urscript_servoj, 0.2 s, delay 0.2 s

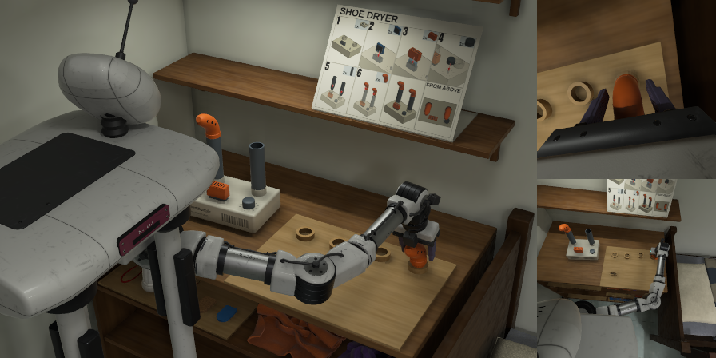R joints 77 79 -78 71 78 -78 -7, 776 -429 892, 34 -1 -94, -4 -100 0, 65. Torso joints 641. Base. Camera -778 -937 2064, 73 46 -51, 51 -86 -3
servoj([1.3494, 1.3839, -1.3560, 1.2378, 1.3604, -1.3628, -0.1141])
rq_move(104)
set_torso([0.641])
set_base([0.000, 0.000, 0.0000])

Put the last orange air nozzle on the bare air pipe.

servoj([1.3493, 1.3856, -1.3577, 1.2376, 1.3620, -1.3614, -0.1137])
rq_move(196)
